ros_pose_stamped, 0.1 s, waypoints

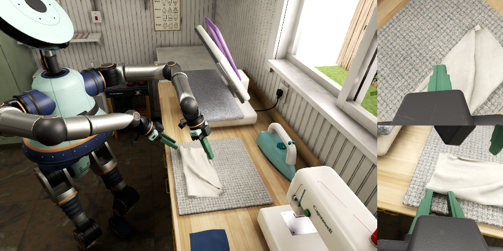R 454 205 977, 40 57 -72, 81 -59 -1, 24. L 621 237 977, 47 4 -88, 8 -100 0, 0. Camera 988 -422 1662, -48 66 -58, 80 59 1
right_pose: {position: {x: 0.4540, y: 0.2049, z: 0.9766}, orientation: {x: -0.826, y: -0.418, z: -0.334, w: 0.176}}
right_gripper: {position: 0.0244}
left_pose: {position: {x: 0.6207, y: 0.2365, z: 0.9772}, orientation: {x: -0.970, y: -0.041, z: -0.241, w: 0.010}}
left_gripper: {position: 0.0000}

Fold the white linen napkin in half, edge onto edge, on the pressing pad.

right_pose: {position: {x: 0.4438, y: 0.2086, z: 0.9753}, orientation: {x: -0.826, y: -0.418, z: -0.333, w: 0.176}}
right_gripper: {position: 0.0344}
left_pose: {position: {x: 0.5737, y: 0.2738, z: 0.9674}, orientation: {x: -0.967, y: -0.095, z: -0.234, w: 0.025}}
